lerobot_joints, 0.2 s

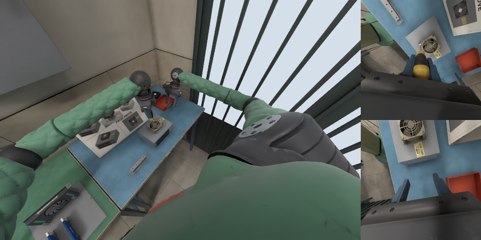R joints 27 56 -28 104 85 -94 -76, 683 -402 164, -12 41 -91, 96 28 0, 60. L joints 68 9 -78 107 71 -104 152, 591 -202 267, 0 0 -100, 86 -51 0, 29. Torso joints 875. Base. Head -38 50. Camera 125 -55 769, 50 -39 -77, -62 -79 0
{"right_j1.pos": 26.5, "right_j2.pos": 55.6, "right_j3.pos": -27.7, "right_j4.pos": 103.7, "right_j5.pos": 85.1, "right_j6.pos": -93.9, "right_j7.pos": -76.3, "right_grip.pos": 54, "left_j1.pos": 68.1, "left_j2.pos": 9.0, "left_j3.pos": -77.6, "left_j4.pos": 107.2, "left_j5.pos": 70.8, "left_j6.pos": -104.1, "left_j7.pos": 152.5, "left_grip.pos": 26, "t1.pos": 874.9, "forward.pos": 0.0, "left.pos": 0.0, "turn_left.pos": 0.0, "pan.pos": -38.1, "tilt.pos": 49.9}

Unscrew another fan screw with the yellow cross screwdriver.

{"right_j1.pos": 26.6, "right_j2.pos": 55.6, "right_j3.pos": -27.7, "right_j4.pos": 103.7, "right_j5.pos": 85.1, "right_j6.pos": -94.0, "right_j7.pos": -76.3, "right_grip.pos": 54, "left_j1.pos": 70.5, "left_j2.pos": 9.7, "left_j3.pos": -79.5, "left_j4.pos": 106.4, "left_j5.pos": 73.1, "left_j6.pos": -101.5, "left_j7.pos": 131.0, "left_grip.pos": 0, "t1.pos": 874.0, "forward.pos": 0.0, "left.pos": 0.0, "turn_left.pos": 0.0, "pan.pos": -38.0, "tilt.pos": 49.9}
